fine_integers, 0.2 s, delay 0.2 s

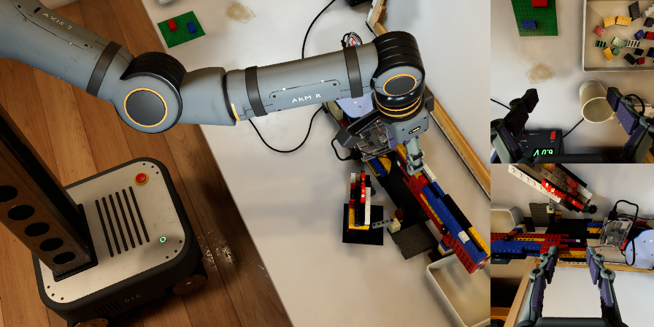R 611 -505 155, 20 -1 -98, 0 100 -1, 47. L 531 217 137, 0 0 -100, 0 100 0, 106. Camera 257 -908 907, 12 55 -83, 92 -38 -11
61104,-50463,15534,-25,29445,-199,4652,53146,21688,13714,10,-31405,-25,10600

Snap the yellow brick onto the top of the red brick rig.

61382,-50555,15093,-38,29466,-122,2924,53234,21697,13663,6,-31409,-22,10600
